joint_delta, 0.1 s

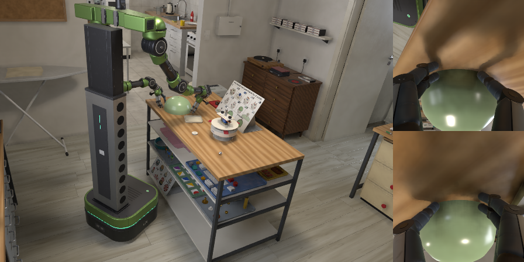R joints 10 31 46 48 -62 135, 646 -198 23, -19 39 -90, -89 -45 0, 72, tips 0 -45 145, 12 44 147, -12 44 147. L joints -14 3 86 1 -43 -144, 559 44 22, 9 -43 -90, 98 22 -1, 72, tips 0 45 145, 12 -44 146, -12 -44 146. Torso joints 717. Base. Camera -1436 -1426 1093, 77 43 -47, 53 -85 9

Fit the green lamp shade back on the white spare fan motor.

R499497505499500503501t500500500i500500500m500500500 L499501499498502502499t500500500i500501499m500500500 B500500500
